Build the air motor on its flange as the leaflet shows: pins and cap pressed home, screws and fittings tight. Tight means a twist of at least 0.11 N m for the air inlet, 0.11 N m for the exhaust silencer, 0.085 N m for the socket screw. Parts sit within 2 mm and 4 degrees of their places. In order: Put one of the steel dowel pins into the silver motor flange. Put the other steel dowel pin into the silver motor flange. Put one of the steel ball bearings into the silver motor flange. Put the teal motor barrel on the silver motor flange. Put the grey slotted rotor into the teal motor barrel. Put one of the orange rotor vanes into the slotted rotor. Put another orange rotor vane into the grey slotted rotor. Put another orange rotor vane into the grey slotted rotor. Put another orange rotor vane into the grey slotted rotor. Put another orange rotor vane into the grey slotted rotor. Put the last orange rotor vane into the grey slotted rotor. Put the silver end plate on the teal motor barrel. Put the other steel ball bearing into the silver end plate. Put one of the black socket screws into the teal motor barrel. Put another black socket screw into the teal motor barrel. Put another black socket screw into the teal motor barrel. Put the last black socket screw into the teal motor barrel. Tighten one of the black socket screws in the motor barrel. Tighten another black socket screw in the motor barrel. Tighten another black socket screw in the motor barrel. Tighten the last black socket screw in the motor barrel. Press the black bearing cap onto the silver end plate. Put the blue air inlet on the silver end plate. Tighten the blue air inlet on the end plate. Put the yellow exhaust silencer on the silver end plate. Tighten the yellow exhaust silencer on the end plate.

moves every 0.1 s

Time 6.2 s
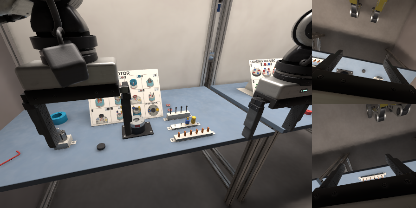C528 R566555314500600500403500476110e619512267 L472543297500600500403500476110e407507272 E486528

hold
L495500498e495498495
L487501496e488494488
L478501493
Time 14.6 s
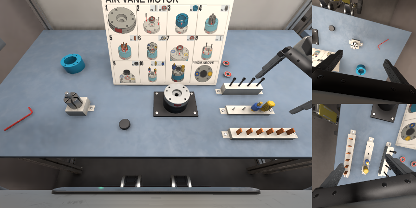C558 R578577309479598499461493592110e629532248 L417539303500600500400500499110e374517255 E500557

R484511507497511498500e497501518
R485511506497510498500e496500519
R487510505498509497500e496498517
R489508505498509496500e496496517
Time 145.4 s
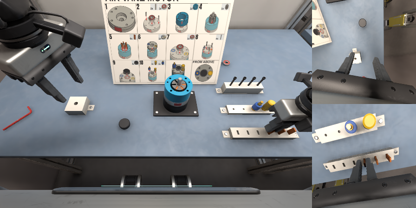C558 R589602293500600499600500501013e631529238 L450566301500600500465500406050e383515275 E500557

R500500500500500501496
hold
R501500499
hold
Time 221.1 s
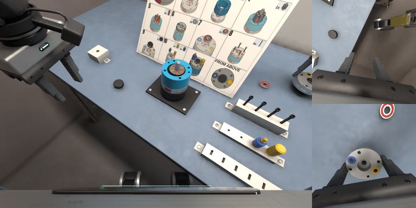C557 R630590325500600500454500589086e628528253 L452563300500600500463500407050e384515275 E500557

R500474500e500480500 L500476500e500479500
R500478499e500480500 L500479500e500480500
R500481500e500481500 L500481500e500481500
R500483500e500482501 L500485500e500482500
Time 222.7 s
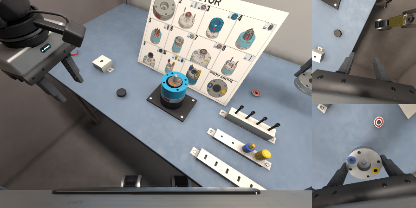C558 R621584319500600500468500595086e626525248 L448563298500600500464500407050e381513272 E500557

R484479481499516501500
R482477481499517501500
R480478481500517500500
R478481482500517500500
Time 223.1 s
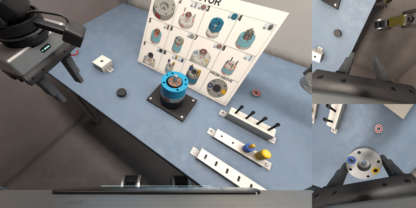C557 R616575314500600500494500600086e630525244 L452563303500600500463500407050e384514278 E500557

R477484483500517500500
R477486485500517500500
R475487486499517501500
R473488488500517501500
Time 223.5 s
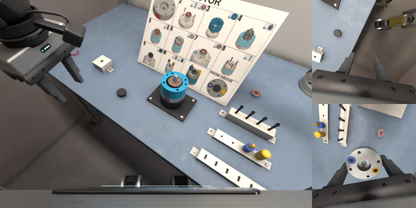C557 R606570308500600500520500598086e630525241 L452563303500600500463500407050e384514278 E500557

R472491490500517500500
R472494491500518500500
R470495493500518500500
R468495494500517500500
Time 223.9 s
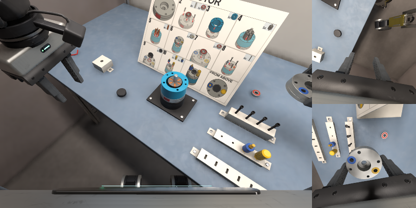C557 R593567304500600500546500589086e630524243 L452563303500600500463500407050e384514278 E500557

R466495495499517501500
R465496496500517501500
R465497498500517500500
R465497500500518500500e493493527
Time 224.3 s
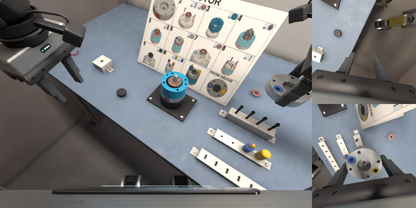C557 R577566303500600500567500574086e629523252 L452563303500600500463500407050e384514278 E500557

R463498502500518500500
R461499503500517500500
R460499505500516501500
R461499507500516501500
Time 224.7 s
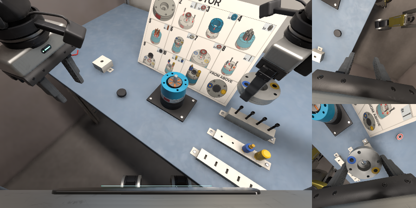C558 R557565301500600500583500556086e621520264 L448563298500600500464500407050e381513272 E500557

R461499510500515500500e478491538
R462499512500514500500
R463500515500513500500
R465501516500512500500
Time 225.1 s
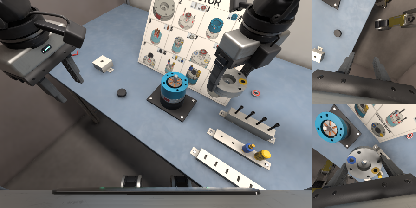C558 R540566307500600499593500537086e610517281 L448563298500600500464500407050e381513272 E500557

R465500518500511500500
R465498519501511501500
R464498519501511501500
R464498518500511500500e466493522
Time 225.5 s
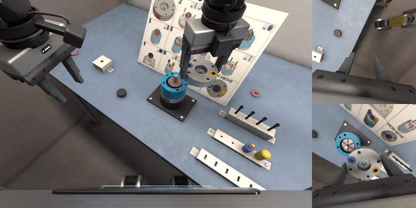C558 R525566315500600500598500521086e596516293 L448563298500600500464500407050e381513272 E500557

R467500518500510500500
R472502517501509500500
R480508511500507501500
R488512506500504501500
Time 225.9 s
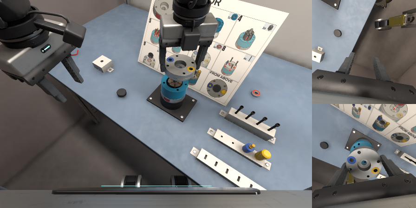C558 R514568321500600499600500509086e583515300 L448563298500600500464500407050e381513272 E500557

R495511503
R498507501
hold
hold
R500499500
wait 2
R500500499
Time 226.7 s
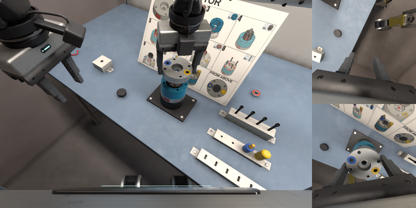C558 R513571321499600500600501508086e582517300 L448563298500600500464500407050e381513272 E500557

R500502500
R500503500
R500503500
R500504500
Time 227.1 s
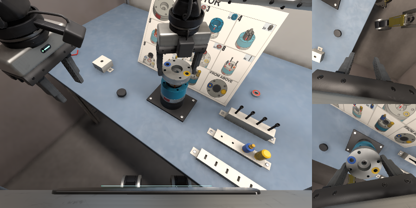C558 R513572321499600500600501508086e582518300 L448563298500600500464500407050e381513272 E500557

R501504499
R500504499
R500504500
R499504501
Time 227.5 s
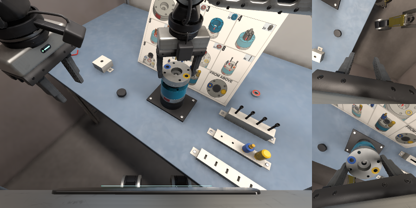C557 R516575326499600500600501507086e585520304 L452563303500600500463500407050e384514278 E500557

R499504500
R499504500
R499504500
R499504500
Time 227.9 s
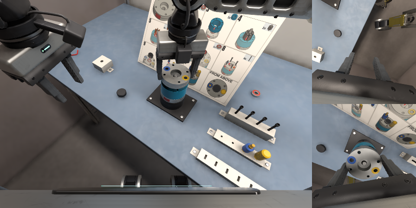C557 R516577326500600500600500507086e585521304 L452563303500600500463500407050e384514278 E500557

R500503499
R500503499
R500504500
R500503500
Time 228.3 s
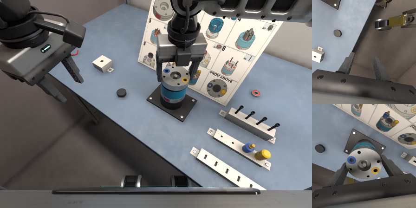C558 R513579321499600500600501508086e582521301 L448563298500600500464500407050e381513272 E500557

hold
hold
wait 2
R501500500
R501500500500501499500
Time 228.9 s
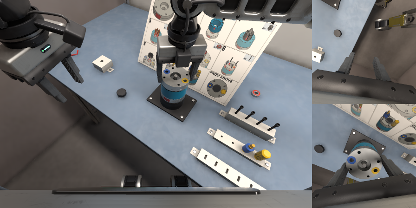C558 R513579321500600500600500508086e582521301 L448563298500600500464500407050e381513272 E500557

hold
R500500500
R500501500
hold
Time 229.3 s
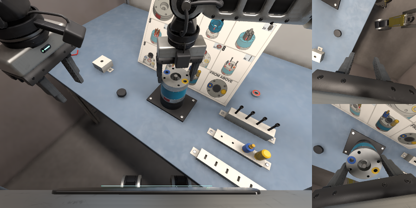C558 R513580321500600500600500508086e582522301 L448563298500600500464500407050e381513272 E500557

R500500500
R500500500
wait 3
R501501500500500500514
R501501500500500500511
R500501500
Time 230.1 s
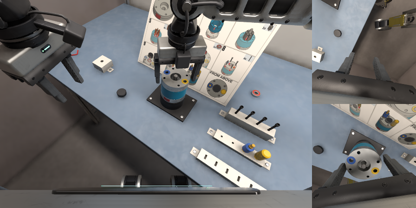C558 R513580321500600500600500508096e582522301 L448563298500600500464500407050e381513272 E500557

hold
R500501500
R500502500
R500505500
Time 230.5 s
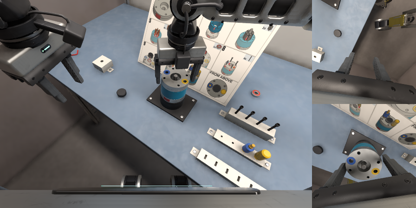C558 R513581321500600500600500508097e582522301 L448563298500600500464500407050e381513272 E500557

R499508499
R499511499
R500513499
R501514499
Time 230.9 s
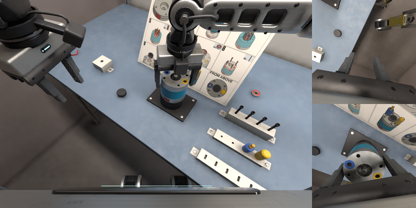C558 R513586321500600500600500508097e582524301 L448563298500600500464500407050e381513272 E500557

R500515499
R500515500
R500512500
R500509500
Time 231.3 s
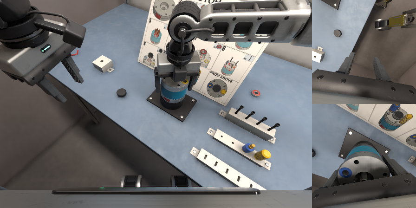C558 R513592321500600500600500508097e581527301 L448563298500600500464500407050e381513272 E500557

R500505500
R500502501
R500501501
hold
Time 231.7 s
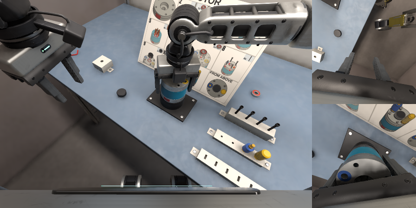C558 R513593321500600500600500508097e581528301 L448563298500600500464500407050e381513272 E500557

hold
hold
R500500500501500500460
R500500500501500500460
R500499500500500500460
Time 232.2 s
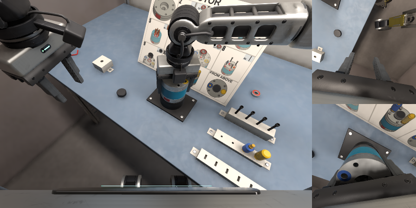C558 R513593321500600501600500508086e581528301 L448563298500600500464500407050e381513272 E500557

R500499500500500500490
R500499500500500500490
R500500500500500500490
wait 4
R500499500500500500514
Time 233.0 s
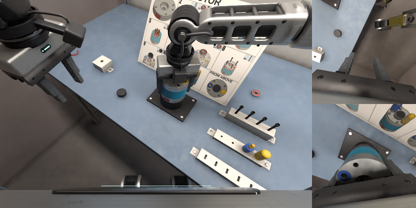C558 R513593321500600500600500508099e581528301 L448563298500600500464500407050e381513272 E500557

R500499500500500500512
R500500500
hold
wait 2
R500498499
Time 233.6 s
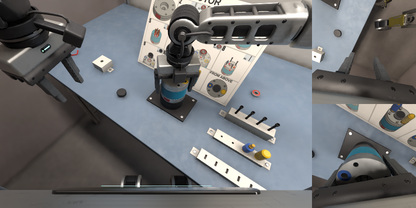C558 R513593321500600500600500508098e581528301 L448563298500600500464500407050e381513272 E500557

R500494499
R500487499
R499480499
R499471500
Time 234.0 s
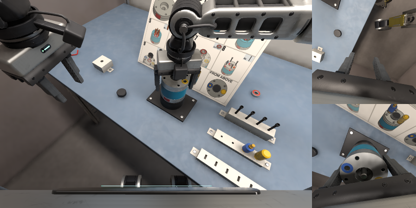C558 R513587321500600501600500508098e582526301 L448563298500600500464500407050e381513272 E500557

R499462500
R502458499500501500503e501476498
R507459496500504500500
R515470493500509500492
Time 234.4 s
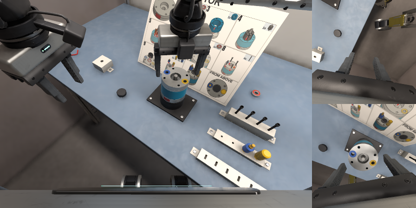C558 R514570320500600501600500505101e583516300 L448563298500600500464500407050e381513272 E500557

R524486489499514500500
R530498487499516500495 L500500500
R530502487500517500500
R530503488500518500497
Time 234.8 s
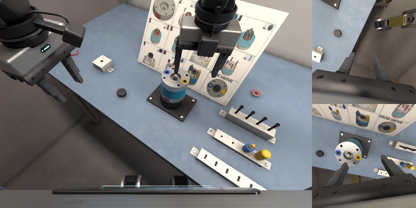C557 R529567319500600501598500480088e598516297 L451563303500600500463500407050e384514278 E500557

R530503487500518500500
R531502486499517500496
R531502486499517500500
R530502486500517500496
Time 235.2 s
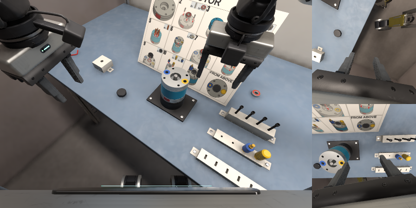C558 R539568309499600501590501456081e607517283 L448563298500600500464500407050e381513272 E500557

R530502486500517499500
R531502486499518499496
R531502485499518500500
R531502485500517500496
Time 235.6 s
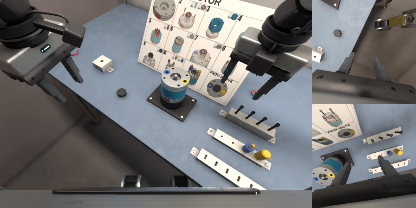C558 R553569303500600500575501433073e617519270 L448563298500600500464500407050e381513272 E500557

R530502486500517500500
R530502488500517500496
R531502490500517500500
R532503493499517500496
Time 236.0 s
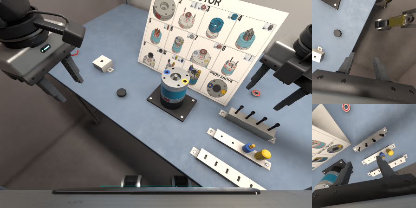C558 R566569297499600501555501416065e625521254 L448563298500600500464500407050e381513272 E500557

R532505497499518499500
R531507502500518499496
R531510508500517500500
R530513517500516500496
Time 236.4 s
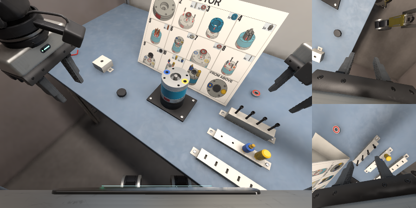C558 R580573298500600500530500405057e627524243 L448563298500600500464500407050e381513272 E500557

R529516527500516500500
R528519532500515500497
R527519533500513499500
R526519533500512499497
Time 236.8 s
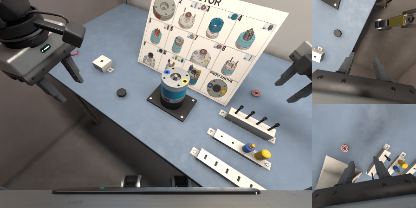C558 R593580311500600500508500400050e627525247 L448563298500600500464500407050e381513272 E500557

R524520533501513500500e495499520 Le500500500
R517523531501511500500
R507527528501508499500
R497530521
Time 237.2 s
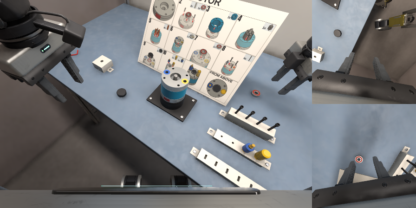C557 R604591327500600500490500401047e627526260 L451563303500600500463500407050e384514278 E500557

R491527514501502500500
R490521508501501500503
R492513505
R496506503
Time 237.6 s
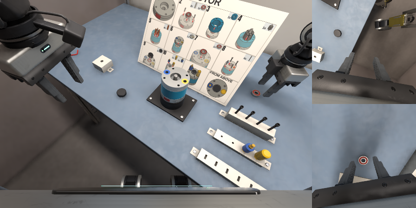C558 R597600328500600500489500401047e622528262 L448563298500600500464500407050e381513272 E500557

R498502501
R500501500500499500503
R500500500500499500503
R500500500500500500496
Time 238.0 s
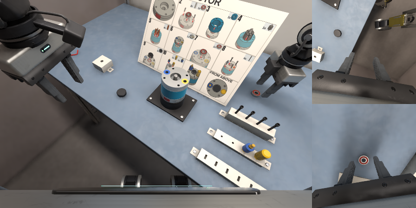C558 R597601328500600500490500400050e621528263 L448563298500600500464500407050e381513272 E500557

hold
hold
R500501500
R500502500500500500497
R499504501500500500507
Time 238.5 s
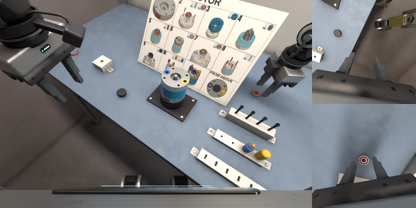C558 R597601328500600501490501401043e621528263 L448563298500600500464500407050e381513272 E500557

R498506501
R497508501
R497510501500500500495
R499510501
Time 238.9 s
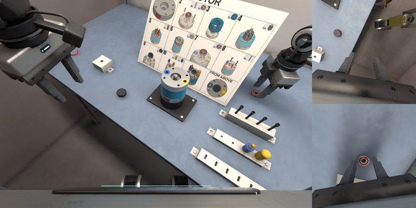C558 R596605329500600501490501400042e621529264 L448563298500600500464500407050e381513272 E500557

R500508500
R500505500
R500503500
R500502500
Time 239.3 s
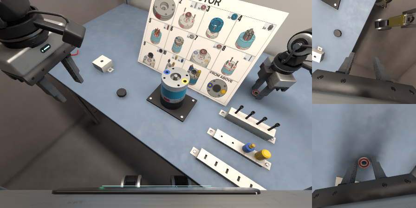C558 R596607329500600501490501401038e620530265 L448563298500600500464500407050e381513272 E500557

hold
hold
R500500500500500500462
hold
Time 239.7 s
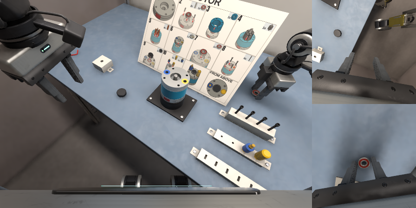C558 R596608329500600501490501400031e620530265 L448563298500600500464500407050e381513272 E500557

hold
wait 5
R500496500
R501491499
R501484498
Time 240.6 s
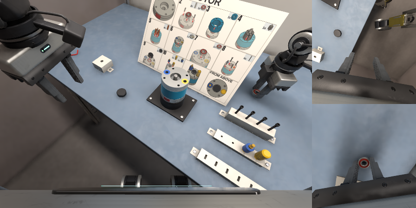C558 R596606329500600501490501400031e621530264 L448563298500600500464500407050e381513272 E500557

R503478497
R507471493
R510466487
R509463483499498500500
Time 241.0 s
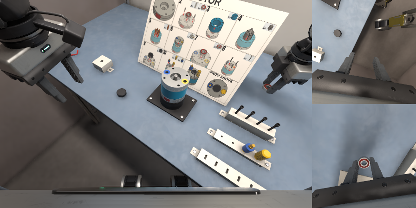C558 R599594325500600501490501401031e623527258 L448563298500600500464500407050e381513272 E500557

R504464480499496501500
R494471475500493500500
R485477472500491500500
R478481472499489500500
